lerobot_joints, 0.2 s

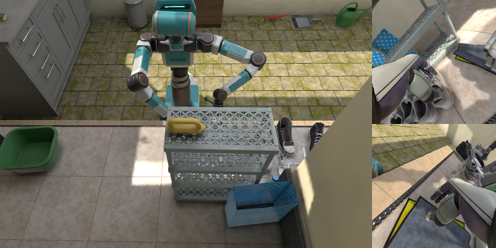R joints 107 6 -147 92 -13 7 94, 458 46 66, 1 -8 -100, -12 99 -8, 32, tips 15 24 122, 21 71 123, 4 71 123, -13 72 119, -27 73 108. L joints 89 71 -101 125 36 -51 65, 513 241 196, 0 0 -100, -99 17 0, 40, tips 15 -20 122, 21 -75 123, 4 -75 123, -12 -76 120, -27 -77 107. Torso joints 183. Camera 1451 116 1580, -57 -3 -82, -2 100 -3
{"right_j1.pos": 106.9, "right_j2.pos": 5.8, "right_j3.pos": -146.6, "right_j4.pos": 92.4, "right_j5.pos": -12.7, "right_j6.pos": 7.3, "right_j7.pos": 93.7, "right_grip.pos": 35, "right_thumb_x.pos": 15.0, "right_thumb_y.pos": 24.1, "right_thumb_z.pos": 121.8, "right_index_x.pos": 21.0, "right_index_y.pos": 71.3, "right_index_z.pos": 122.9, "right_middle_x.pos": 3.9, "right_middle_y.pos": 71.3, "right_middle_z.pos": 123.0, "right_ring_x.pos": -12.6, "right_ring_y.pos": 71.5, "right_ring_z.pos": 119.1, "right_little_x.pos": -27.2, "right_little_y.pos": 73.1, "right_little_z.pos": 107.7, "left_j1.pos": 89.0, "left_j2.pos": 70.8, "left_j3.pos": -101.3, "left_j4.pos": 124.7, "left_j5.pos": 36.1, "left_j6.pos": -51.0, "left_j7.pos": 64.7, "left_grip.pos": 43, "left_thumb_x.pos": 15.3, "left_thumb_y.pos": -20.2, "left_thumb_z.pos": 122.2, "left_index_x.pos": 21.1, "left_index_y.pos": -74.8, "left_index_z.pos": 123.0, "left_middle_x.pos": 4.2, "left_middle_y.pos": -75.3, "left_middle_z.pos": 123.0, "left_ring_x.pos": -12.4, "left_ring_y.pos": -76.1, "left_ring_z.pos": 119.7, "left_little_x.pos": -27.4, "left_little_y.pos": -77.0, "left_little_z.pos": 107.3, "t1.pos": 182.8}

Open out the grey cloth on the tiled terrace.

{"right_j1.pos": 105.5, "right_j2.pos": 4.9, "right_j3.pos": -146.7, "right_j4.pos": 91.8, "right_j5.pos": -12.6, "right_j6.pos": 6.2, "right_j7.pos": 93.6, "right_grip.pos": 34, "right_thumb_x.pos": 14.8, "right_thumb_y.pos": 24.3, "right_thumb_z.pos": 121.8, "right_index_x.pos": 21.0, "right_index_y.pos": 71.2, "right_index_z.pos": 122.9, "right_middle_x.pos": 3.8, "right_middle_y.pos": 71.3, "right_middle_z.pos": 123.1, "right_ring_x.pos": -12.6, "right_ring_y.pos": 71.5, "right_ring_z.pos": 119.1, "right_little_x.pos": -27.3, "right_little_y.pos": 72.8, "right_little_z.pos": 107.7, "left_j1.pos": 89.0, "left_j2.pos": 70.8, "left_j3.pos": -101.3, "left_j4.pos": 124.7, "left_j5.pos": 36.1, "left_j6.pos": -51.0, "left_j7.pos": 64.7, "left_grip.pos": 43, "left_thumb_x.pos": 15.3, "left_thumb_y.pos": -20.2, "left_thumb_z.pos": 122.3, "left_index_x.pos": 21.1, "left_index_y.pos": -75.6, "left_index_z.pos": 123.0, "left_middle_x.pos": 4.2, "left_middle_y.pos": -75.9, "left_middle_z.pos": 123.0, "left_ring_x.pos": -12.4, "left_ring_y.pos": -76.0, "left_ring_z.pos": 119.7, "left_little_x.pos": -27.4, "left_little_y.pos": -77.2, "left_little_z.pos": 107.4, "t1.pos": 182.8}
